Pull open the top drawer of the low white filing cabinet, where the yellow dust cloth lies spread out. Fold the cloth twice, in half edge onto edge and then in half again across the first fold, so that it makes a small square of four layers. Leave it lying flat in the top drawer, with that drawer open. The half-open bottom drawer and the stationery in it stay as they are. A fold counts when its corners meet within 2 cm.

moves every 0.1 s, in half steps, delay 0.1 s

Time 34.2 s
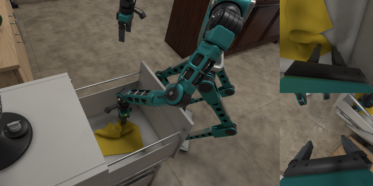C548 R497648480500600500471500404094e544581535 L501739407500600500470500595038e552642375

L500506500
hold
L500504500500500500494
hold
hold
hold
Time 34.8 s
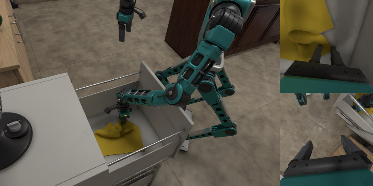C548 R497648480500600500471500404094e544581535 L500739407500600499470501595032e552642375

L502504501502500501495
hold
L503504499
hold
hold
L503504499500500500495
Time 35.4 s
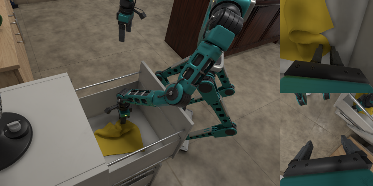C548 R497648480500600500471500404094e544581535 L500739407500600500470500595027e552642375

hold
hold
hold
L502504501501500498494
hold
L502504501500500500500
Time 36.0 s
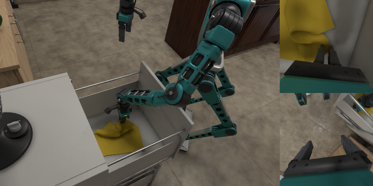C548 R497648480500600500471500404094e544581535 L500739407500600500470500595017e552642375

hold
hold
L502504501500500500495
hold
hold
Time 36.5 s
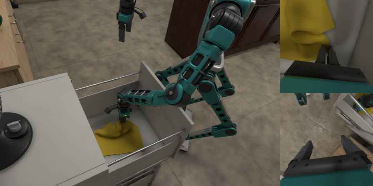C548 R497648480500600500471500404094e544581535 L500739407500600499470501595012e552642375

hold
L502504501503500499496
hold
L503504499500500500500
hold
L503504499500500500497
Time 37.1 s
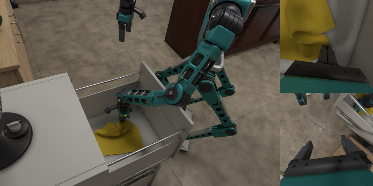C548 R497648480500600500471500404094e544581535 L500739407500600500470500596007e552642375

hold
hold
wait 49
L503498499
L503488499
L501480498
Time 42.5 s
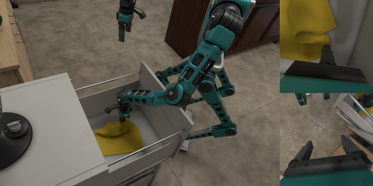C548 R497648480500600500471500404094e544581535 L501737407500600500471500596000e552641374

L501472498
L502470494
L503474493
L502486494e507498490
L501496498
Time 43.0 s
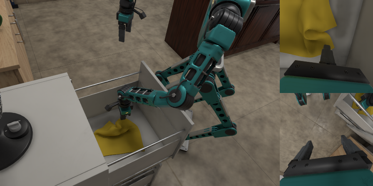C548 R497648480500600500471500404094e544581535 L501731406500600500470500596000e553639369

hold
hold
Le492494499
Le481484494
Le473478492
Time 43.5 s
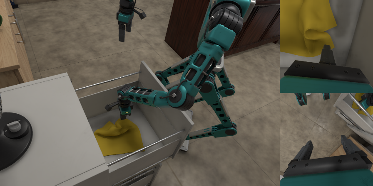C548 R497648480500600500471500404094e544581535 L501731406500600500470500596000e552637369

Le471476492
Le472474494
L499500502e471476496
Le472476499
Le473476501
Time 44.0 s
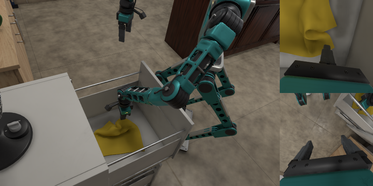C548 R497648480500600500471500404094e544581535 L501731406500600500470500596000e544631367

Le473476501
hold
Le491492500
hold
hold
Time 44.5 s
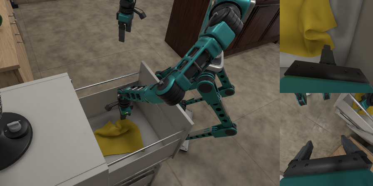C548 R497648480500600500471500404094e544581535 L501731406500600500470500595000e540627367

L501500498500498500510
L503502499500492500500
L504502502500486500522
L506502502500480500500
L507504503500474500517
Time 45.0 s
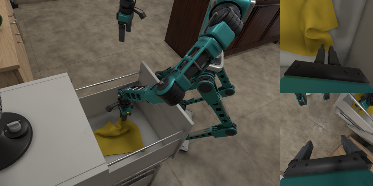C548 R497648480500600500471500404094e544581535 L502732406500600500458500591026e540627367

L508504501500470500500
L508502501500468500514
L510504502500466500500
L510504502500466500514
L507504503500466500500
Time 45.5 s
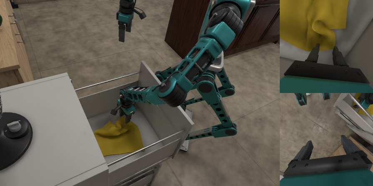C548 R497648480500600500471500404094e544581535 L504733407500600500432500573056e542629367

L507504503500468500500
L510504502500470500500
L508504501500472500500
L506504501500478500500
L504504502500484500500
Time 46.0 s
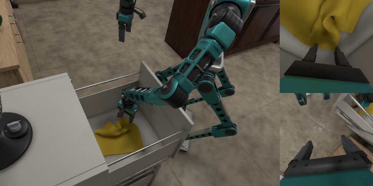C548 R497648480500600500471500404094e544581535 L507734407500600500416500554056e544630366

L502510501500490500500
L500520500
L498522499
L498518499
L500514500
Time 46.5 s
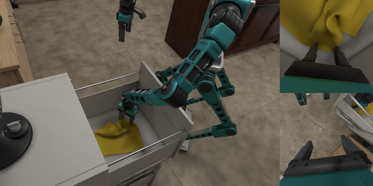C548 R497648480500600500471500404094e544581535 L506738407500600500414500551056e545633369

L502512501
hold
hold
L502504501500500500494
hold
hold
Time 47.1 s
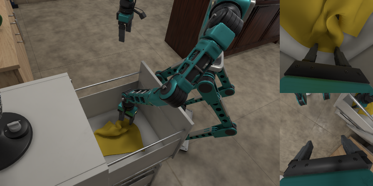C548 R497648480500600500471500404094e544581535 L506739407499600500414500551050e545633370

hold
L502504501501500498495
hold
hold
hold
L503506499500502500495
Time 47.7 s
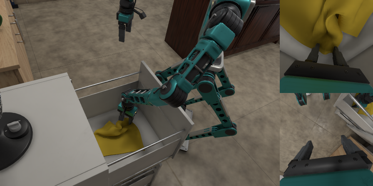C548 R497648480500600500471500404094e544581535 L506739407500600500414500551045e545633370

hold
L503504499500500500500
hold
hold
L503506499500500500495
hold
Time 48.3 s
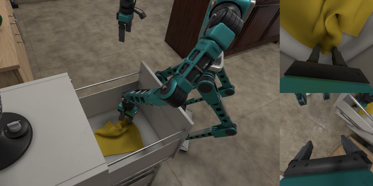C548 R497648480500600500471500404094e544581535 L506739407500600500414500551036e545633370

L502504501
hold
hold
L502504501500500500495
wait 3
L502504501501500498494
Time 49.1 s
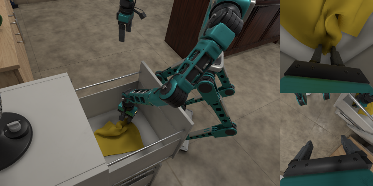C548 R497648480500600500471500404094e544581535 L506739407499600500414500551031e545633370

hold
hold
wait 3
L502504501500502500494
hold
L500504500500500500500
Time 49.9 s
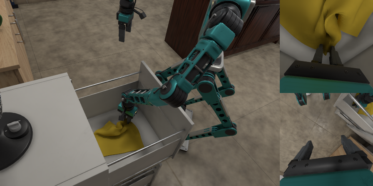C548 R497648480500600500471500404094e544581535 L506739407500600500414500551019e545633370

hold
L500504500500500500495
hold
L503504499
hold
L503504499500500500495
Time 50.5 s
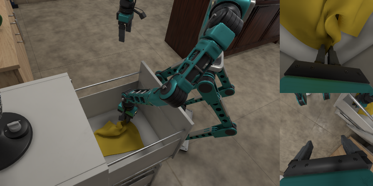C548 R497648480500600500471500404094e544581535 L506739407500600500414500551015e545633370

hold
hold
hold
L503504499500500500497
hold
hold
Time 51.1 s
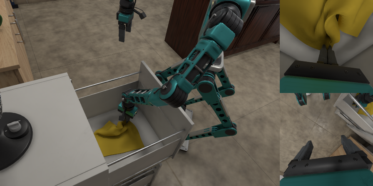C548 R497648480500600500471500404094e544581535 L507739407499600500414499551006e545633370

hold
L501504498501500498497
hold
L500504500
hold
hold
L500504500500500500504
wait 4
L504490495500504500500
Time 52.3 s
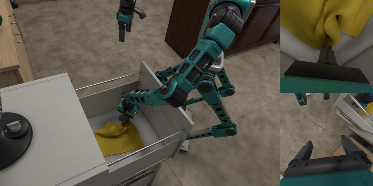C548 R497648480500600500471500404094e544581535 L506739407500600500414500551005e545633370

L506478492500508500500
L508468486500510500500
L509462484500512500500
L511466479500514500500
L515470476500518500500
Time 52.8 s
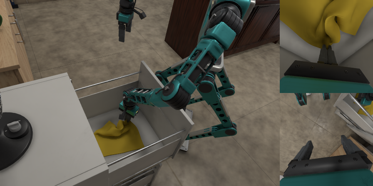C548 R497648480500600500471500404094e544581535 L509731403500600500419499559005e546627362

L521472472500522500500
L522474470500524500500
L521480468500526500500
L521486466499526497500
L521490466499526497500
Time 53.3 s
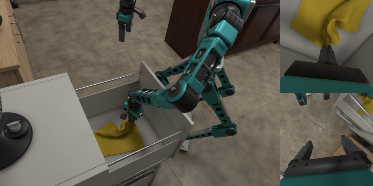C548 R497648480500600500471500404094e544581535 L515724395500600500435500576005e549619353

L521496468500528500500
L521500468500528500500
L520500469500526500500
L516502472500524500500
L515506471500522500500
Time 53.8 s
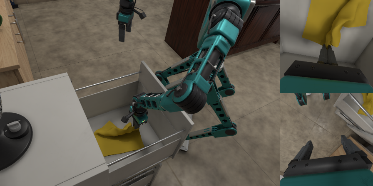C548 R497648480500600500471500404094e544581535 L520724387500600500454500589005e551613349

L514508473500520500500
L510508476500518500500
L508510482500514500500
L509510484500512500500
L506506492
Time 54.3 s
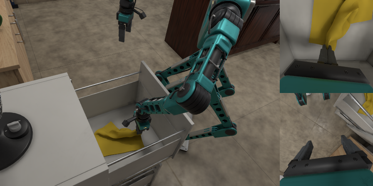C548 R497648480500600500471500404094e544581535 L524726381500600500470500595005e553612348

hold
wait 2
L498500499500502500500
hold
L502504501
L504510500500502500500
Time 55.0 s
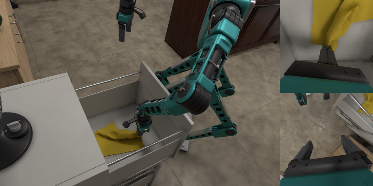C548 R497648480500600500471500404094e544581535 L524727380500600500471500596005e553612348

L506516496500504500500
L507520494500506500500
L507524494
L507526494500504500500
L507522494500506500500
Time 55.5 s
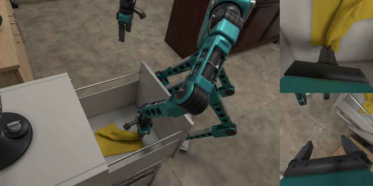C548 R497648480500600500471500404094e544581535 L526733379500600500475500597005e553616350

L506518496
L503512497500502500540
L503508499500502500540
L500504500500502500540
L500500500500500500540
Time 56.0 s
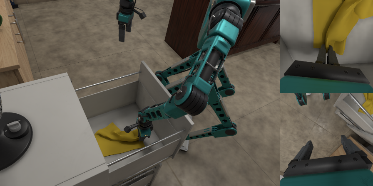C548 R497648480500600500471500404094e544581535 L527736378500600500477500597025e553618350

L500498500500500500540
L500498500500500500537
L498500499
hold
hold
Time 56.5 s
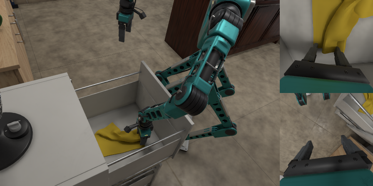C548 R497648480500600500471500404094e544581535 L526735378500600500477500597070e553618350

hold
hold
hold
L500502500497500501500
L500504500496500500500
L501502498494500498500
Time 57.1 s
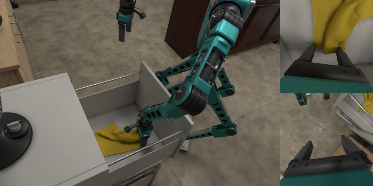C548 R497648480500600500471500404094e544581535 L526736378500600498477502597071e553618351

L501500494492500499500
L505500489490500498500
L506500487490500498500
L503498484492500499500
L503498484492500499500
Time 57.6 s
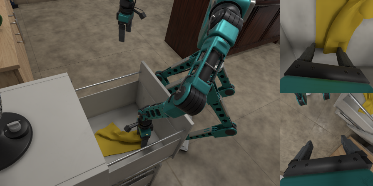C548 R497648480500600500471500404094e544581535 L527736375502600491477510597071e552619351

L504498482490500498500
L504498480490500498500
L504498480492500499500
L503498477
L504500480498500499500
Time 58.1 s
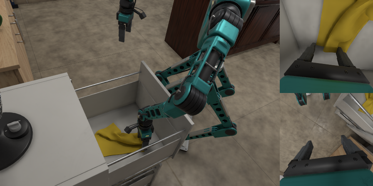C548 R497648480500600500471500404094e544581535 L528735370503599484477517596071e552618351

L504500482
L502500490
hold
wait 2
L501498498
L499494497499502502500
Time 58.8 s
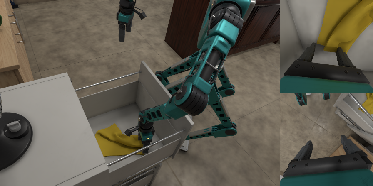C548 R497648480500600500471500404094e544581535 L529735367503599483477517596071e553617350

L501490494499504502500
L501488492500504500495
L500488489498504499500
L500488491496504498494
L500486491494504498497
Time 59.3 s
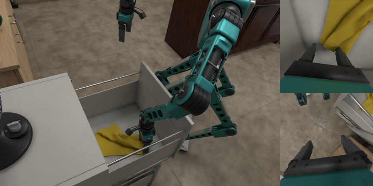C548 R497648480500600500471500404094e544581535 L529732365503598482481519596065e553614348

L500484491494504498493
L501486494
L501490494496502498500
L501494494
hold
